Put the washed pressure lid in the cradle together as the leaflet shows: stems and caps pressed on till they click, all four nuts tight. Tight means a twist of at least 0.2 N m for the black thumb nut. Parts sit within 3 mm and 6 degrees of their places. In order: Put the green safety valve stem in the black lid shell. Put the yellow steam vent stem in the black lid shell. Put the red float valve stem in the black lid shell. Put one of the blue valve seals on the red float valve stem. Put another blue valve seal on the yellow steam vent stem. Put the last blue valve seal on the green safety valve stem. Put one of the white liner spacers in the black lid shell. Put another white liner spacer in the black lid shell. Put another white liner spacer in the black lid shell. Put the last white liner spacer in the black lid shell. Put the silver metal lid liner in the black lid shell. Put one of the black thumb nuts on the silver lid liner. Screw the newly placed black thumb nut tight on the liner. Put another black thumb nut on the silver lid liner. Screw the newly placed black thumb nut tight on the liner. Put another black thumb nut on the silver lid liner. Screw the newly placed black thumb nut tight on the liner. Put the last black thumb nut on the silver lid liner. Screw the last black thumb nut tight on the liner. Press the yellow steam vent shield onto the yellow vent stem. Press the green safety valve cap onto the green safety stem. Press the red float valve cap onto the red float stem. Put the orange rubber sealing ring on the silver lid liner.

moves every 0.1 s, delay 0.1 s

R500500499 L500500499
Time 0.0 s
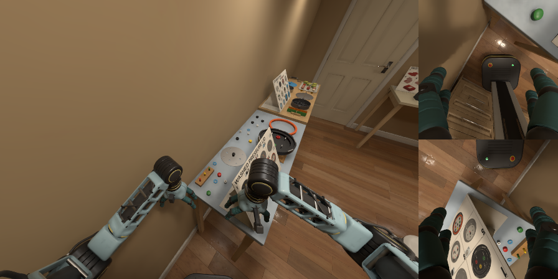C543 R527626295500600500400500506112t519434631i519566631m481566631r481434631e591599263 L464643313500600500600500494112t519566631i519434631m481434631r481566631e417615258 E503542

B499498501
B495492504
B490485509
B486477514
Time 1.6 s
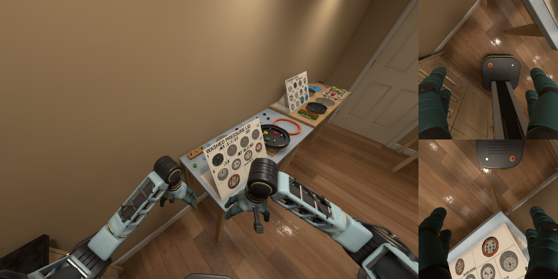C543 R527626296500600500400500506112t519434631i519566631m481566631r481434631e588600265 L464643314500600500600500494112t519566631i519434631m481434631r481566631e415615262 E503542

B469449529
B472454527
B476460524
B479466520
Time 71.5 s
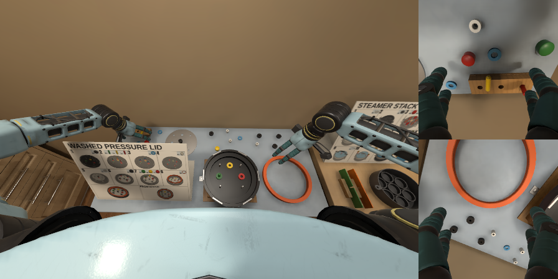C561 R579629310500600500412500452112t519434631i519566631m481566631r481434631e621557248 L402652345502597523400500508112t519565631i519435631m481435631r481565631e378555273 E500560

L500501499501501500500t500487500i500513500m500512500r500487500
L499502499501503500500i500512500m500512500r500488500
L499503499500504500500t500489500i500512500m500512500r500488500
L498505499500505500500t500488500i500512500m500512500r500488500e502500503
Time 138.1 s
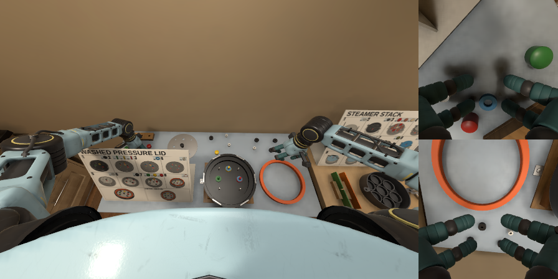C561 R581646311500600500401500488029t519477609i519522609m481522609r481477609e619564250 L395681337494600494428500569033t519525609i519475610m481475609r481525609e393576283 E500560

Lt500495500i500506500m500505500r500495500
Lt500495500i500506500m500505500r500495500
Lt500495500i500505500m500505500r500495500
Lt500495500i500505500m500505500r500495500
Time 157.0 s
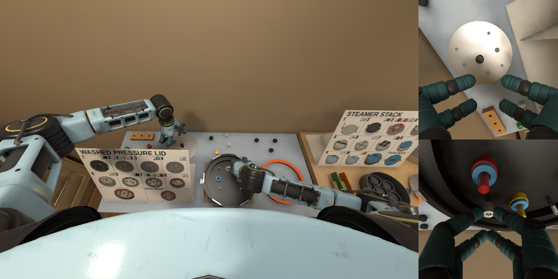C561 R531658305502586551400501503010t519488631i519513631m481504628r481493628e600596250 L453647337500600500456500410029t519522609i519478609m481478609r481522609e397569290 E500560

R500509499
R500505499
hold
hold
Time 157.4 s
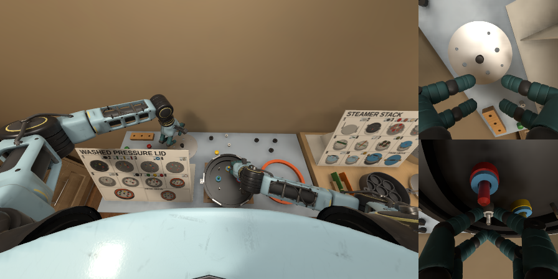C561 R531661305502586551400501503010t519488631i519514631m481504628r481493628e599597249 L453647337500600500456500410029t519522609i519478609m481478609r481522609e397569290 E500560

hold
Rt500510496i500485493m500491495r500509495
R500498499t500503499i500495498m500497499r500503499
R500495499t500499500i500501500m500501500r500499500
R500492499t500497500i500503500m500503500r500497500
R499486499t500496500i500504500m500504500r500496500
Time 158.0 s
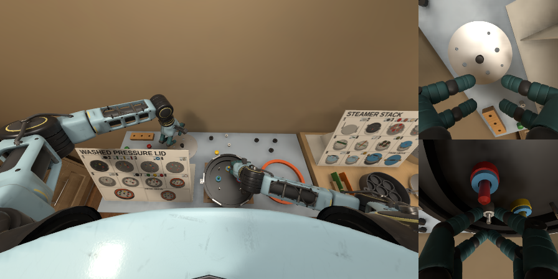C561 R531660305502586551400501503012t519487631i519515631m481505629r481492629e600596249 L453647337500600500456500410029t519522609i519478609m481478609r481522609e397569290 E500560

R499481500
R498476506i500501500m500506501r500496501
R498475514498500500500t500495500i500504500m500511502r500491502
R495483529495500500500m500511502r500491502
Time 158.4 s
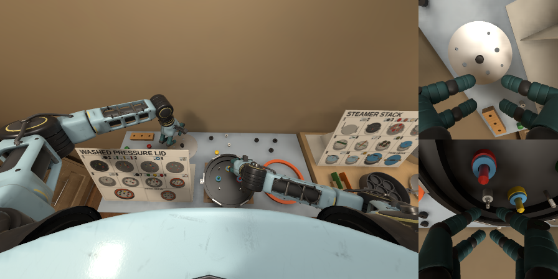C561 R531653306502586551400500503020t519483631i519518631m481511629r481488629e600595250 L453647337500600500456500410029t519522609i519478609m481478609r481522609e397569290 E500560

R493493542492500500500m500509501r500493501
R491504551489500500500r500496501
R490510555487500501500r500497500
R490514556487500501500
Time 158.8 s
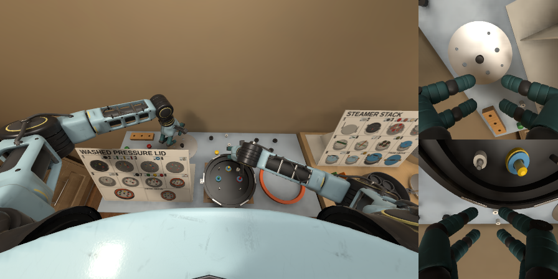C561 R529651318502590544400501503027t519479631i519522631m481521631r481480631e595597259 L453647337500600500456500410029t519522609i519478609m481478609r481522609e397569290 E500560

R491515556487500501500r500499500
R492516551489499501500
R493517545491500501500
R495517532
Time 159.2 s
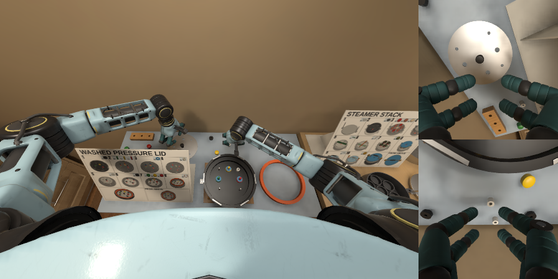C561 R525658339501596527400501502027t519478631i519522631m481522631r481478631e583598272 L453647337500600500456500410029t519522609i519478609m481478609r481522609e397569290 E500560

R497516520498500500500
hold
R501505502
hold
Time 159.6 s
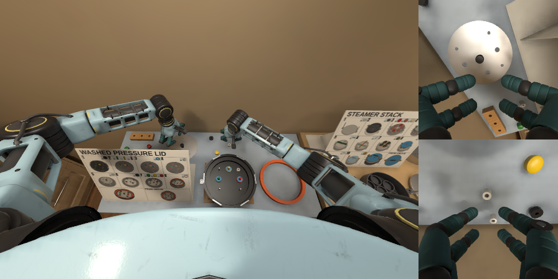C561 R524663347501597523400500502027t519478631i519522631m481522631r481478631e576597278 L453647337500600500456500410029t519522609i519478609m481478609r481522609e397569289 E500560

hold
hold
R501508498
R501517498500501500500
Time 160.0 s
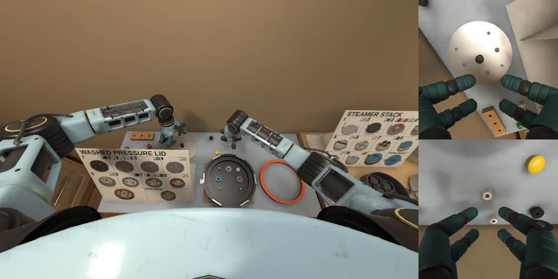C561 R524663347501597524400500502027t519478631i519522631m481522631r481478631e575597278 L453647337500600500456500410029t519522609i519478609m481478609r481522609e397569290 E500560

R501524497500502500500
R502526497
R501523497
R501517498t500505500i500495500m500496500r500505500
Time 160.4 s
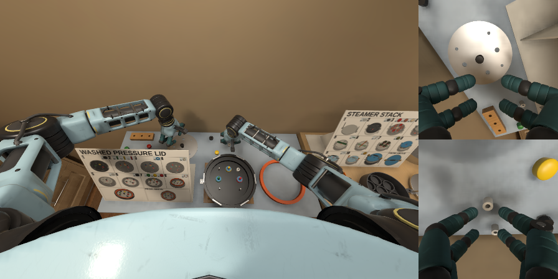C561 R525671346501597524400500504027t519478631i519522631m481522631r481478631e573599277 L453647337500600500456500410029t519522609i519478609m481478609r481522609e397569290 E500560

R500510498500499500500
R500504498500498500500i500495500
Rt500505500i500495500m500496500r500505500
Ri500495500m500496500
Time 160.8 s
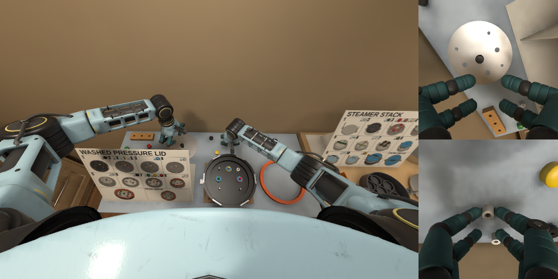C561 R525675346501597523400501503019t519483631i519518631m481518631r481482631e572600276 L453647337500600500456500410029t519522609i519478609m481478609r481522609e397569290 E500560

Rt500505500i500495500m500496500r500504500
Rt500499500i500500499m500496500r500505500
R500498499i500500499m500496500
R500496499m500496500r500503500
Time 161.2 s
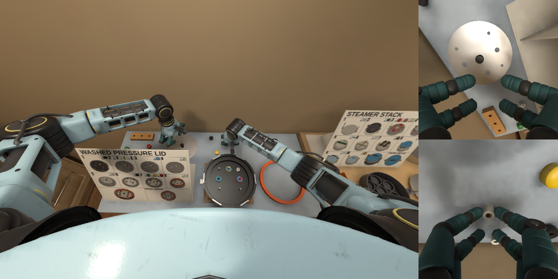C561 R525675346501597524400501502014t519485631i519516631m481513631r481488631e572600276 L453647337500600500456500410029t519522609i519478609m481478609r481522609e397569290 E500560

R500492500t500504499i500495499m500498499r500503499
R501489500t500509497i500488496m500492496r500509496
R501485499t500513495i500481492m500486493r500515492
R501481498t500513495i500480491m500486493r500515492
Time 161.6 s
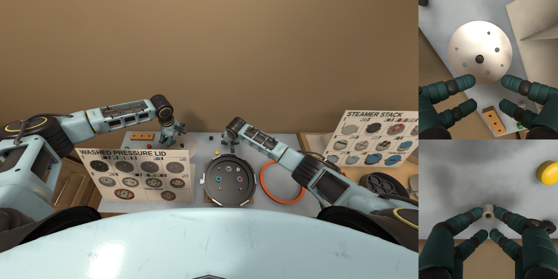C561 R525673346501597524400500502012t519486631i519514631m481509629r481492630e572599277 L453647337500600500456500410029t519522609i519478609m481478609r481522609e397569290 E500560

R501475496500499500500m500488494
R501470492500497500500
R501467480500490500500
R501467467500483500500
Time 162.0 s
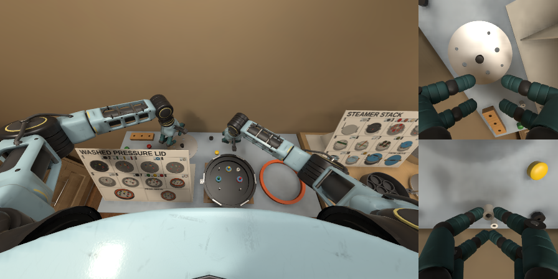C561 R525663344500597524400500500010t519487630i519514631m481506628r481495628e576598276 L453647337500600499456500410029t519522609i519478609m481478609r481522609e397569290 E500560

R501473453500475500500
R502480444499469500500
R502487438499464500500
R502490436499462500500
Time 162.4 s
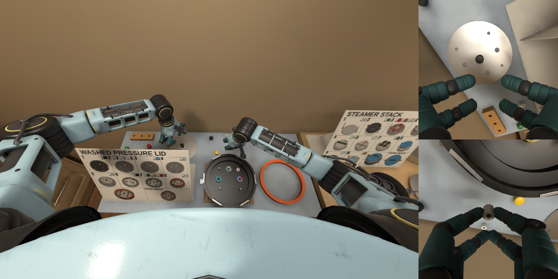C561 R525655331494597524403501475010t519487630i519514631m481506628r481495628e588596271 L453647337500600500456500410029t519522609i519478609m481478609r481522609e397569290 E500560

R502492434499461500500
R502493433499462500500
R502494432499463500500
R502494432499466500500
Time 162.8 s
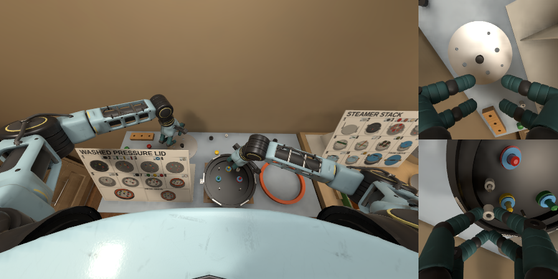C561 R525651307484597519427501431010t519487630i519514631m481506628r481495628e600590262 L453647337500600499456500410029t519522609i519478609m481478609r481522609e397569290 E500560

R502496436499472500500
R502499444498479500500
R502504458499487500500
R502507471
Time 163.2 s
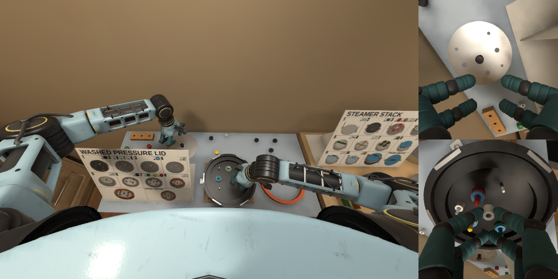C561 R525650288479597513451501413010t519487630i519514631m481506628r481495628e608585255 L453647337500600500456500410029t519522609i519478609m481478609r481522609e397569290 E500560

R502506484
R501503492499499500500
hold
hold
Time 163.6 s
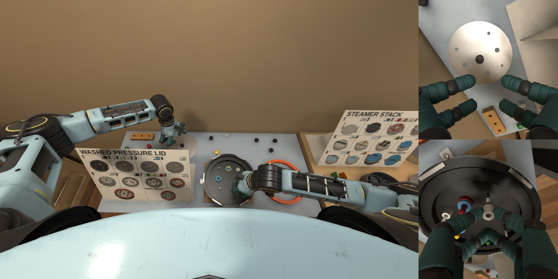C561 R526652280479597511456500410010t519488630i519514631m481506628r481495628e610584252 L453647337500600500456500410029t519522609i519478609m481478609r481522609e397569290 E500560

hold
R502503499
R503506499
R503510499
R501512499
